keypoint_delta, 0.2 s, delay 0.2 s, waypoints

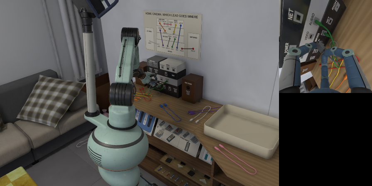R 54 789 1710, 54 67 51, -51 74 -43, 18, tips 0 -37 149, 7 1 136, -8 1 136. Base. Camera 923, -3 45 89, 100 7 0

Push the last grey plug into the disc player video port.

R529505527485510500506484514t500509498i489499493m511499493 B500500500
